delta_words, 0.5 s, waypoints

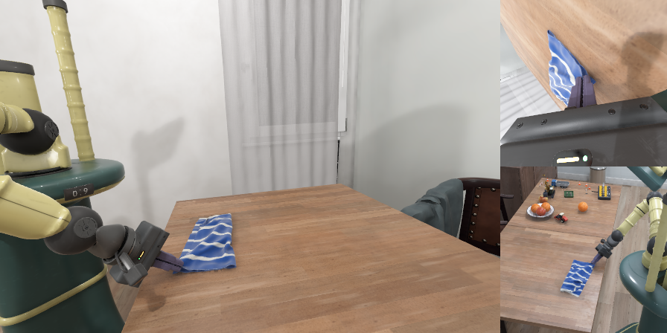R -187 315 453, 48 70 53, -46 72 -52, 2. Camera 339, -1 21 98, 100 5 0

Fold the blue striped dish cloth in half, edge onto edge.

R left 2 down 3 tipaway 0
